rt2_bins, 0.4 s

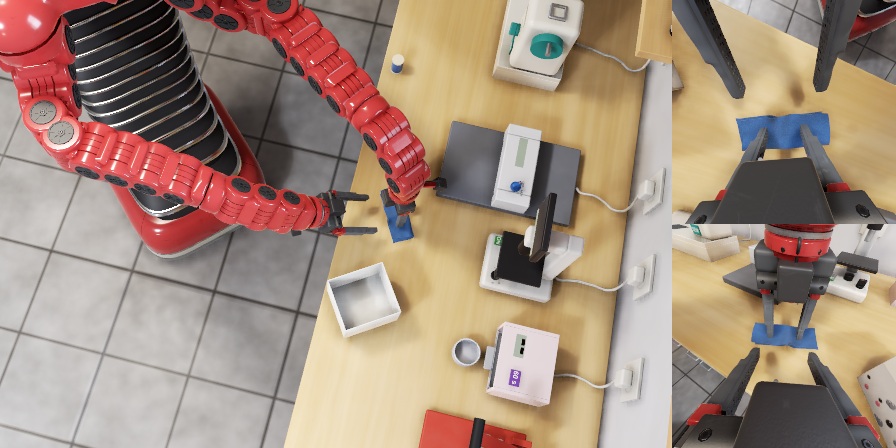R 653 286 46, 25 77 -59, 95 -31 0, 70. L 676 355 16, 0 0 -100, -95 30 0, 46. Camera 1081 -95 1657, -26 18 -95, 52 86 2

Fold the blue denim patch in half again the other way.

0 128 128 128 128 128 128 32 128 129 126 128 127 126 107
